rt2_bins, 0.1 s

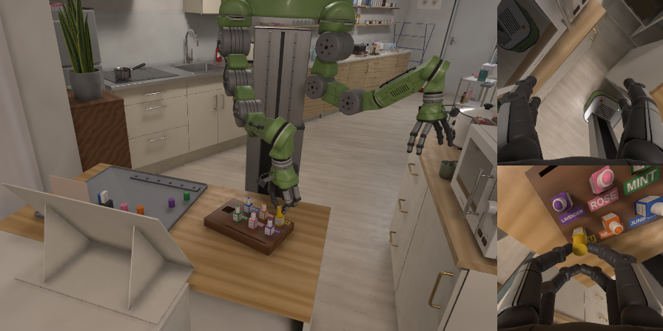R 579 17 99, -10 14 -99, -82 -57 0, 16, tips 18 -16 146, 18 16 146, -18 5 143, -18 -5 143. L 391 510 253, 15 15 -98, 46 -89 -6, 126, tips 18 74 147, 18 -74 147, -18 -74 147, -18 74 147. Base. Camera 1491 -75 672, -90 -3 -43, -5 100 4

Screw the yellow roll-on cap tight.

0 131 129 127 129 128 86 252 128 128 128 128 128 128 128 128 128 128 128 128 128 128 128 128 128 128 0 128 128 128 128 128 128 128 128 128 128 128 128 128 128 128
